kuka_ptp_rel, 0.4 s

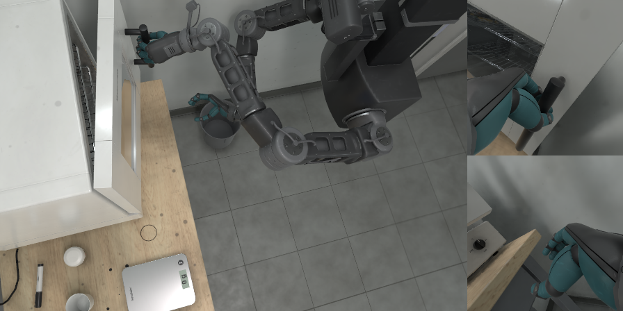R joints 53 16 -102 95 -21 -111 -173, 538 -47 867, 94 17 -29, 20 -98 9, 56, tips 15 11 124, 20 82 125, 4 82 125, -12 83 122. L joints 110 9 -89 78 50 -70 138, 680 -109 1286, 54 -63 -56, -76 -65 0, 0, tips 16 -38 123, 21 -49 123, 4 -56 125, -13 -61 121. Torso joints 339. Base. Camera 608 504 2235, -14 -25 -96, -98 14 10

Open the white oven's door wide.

R: PTP_REL {A1 0.00, A2 -0.07, A3 0.02, A4 -0.05, A5 0.01, A6 0.00, A7 0.00}
R: GRIP(56.1)
L: PTP_REL {A1 -1.23, A2 14.49, A3 5.41, A4 20.87, A5 6.09, A6 2.19, A7 -8.19}
L: SET_index({index_x -0.2, index_y -1.1, index_z 0.5})
L: SET_middle({middle_x 0.6, middle_y 1.1, middle_z -0.4})
